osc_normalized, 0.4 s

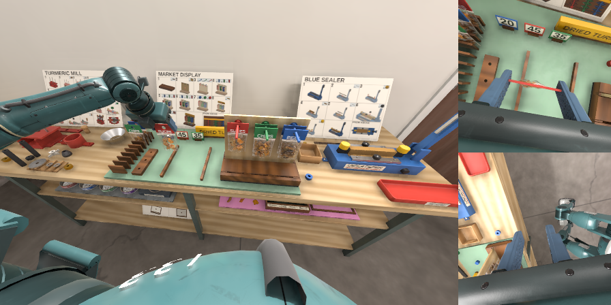R 366 -342 333, -1 0 -100, -99 -14 1, 35. L 510 363 187, 50 8 -86, 15 -99 0, 69. Base. Head 14 42. Camera 110 20 487, 72 18 -67, 24 -97 0

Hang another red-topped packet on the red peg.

[0.000, 0.000, 0.000, 0.000, 0.000, 0.000, 0.37, -0.254, -0.653, 0.098, 0.000, 0.000, 0.000, -0.11, 0.000, 0.000, 0.000, 0.000, 0.000]
